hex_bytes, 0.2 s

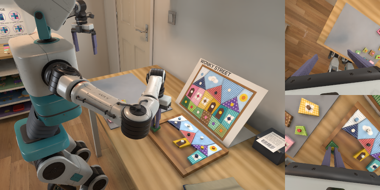R 60 617 746, 0 100 0, 87 0 -50, 13. L -355 406 1211, 0 100 0, 91 0 -40, 128. Base. Camera 1451, 0 52 86, 100 0 0

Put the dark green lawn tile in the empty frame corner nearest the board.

80180081C800800800FF9800800800800800800000800800800
